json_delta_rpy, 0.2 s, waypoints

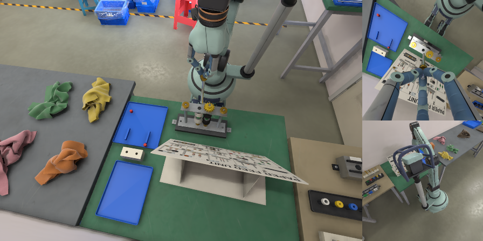R 364 -49 1124, 0 -1 -100, 0 100 -1, 2, tips 0 -8 146, 8 5 146, -8 5 146. Base. Camera 727 -43 1484, -47 -11 -88, -18 98 -3

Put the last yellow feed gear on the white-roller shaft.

{"arm": {"position": {"x": -2.0, "y": -0.9, "z": -20.0}, "rotation": {"roll": -1.1, "pitch": -0.4, "yaw": -0.5}, "grip": 0.06, "thumb": {"thumb_x": 3.0, "thumb_y": 14.1, "thumb_z": -8.1}, "index": {"index_x": -22.0, "index_y": -11.1, "index_z": -16.0}, "middle": {"middle_x": 20.9, "middle_y": -10.0, "middle_z": -14.0}}, "base": {"forward": -0.1, "left": 0.0, "turn_left": 0.0}}
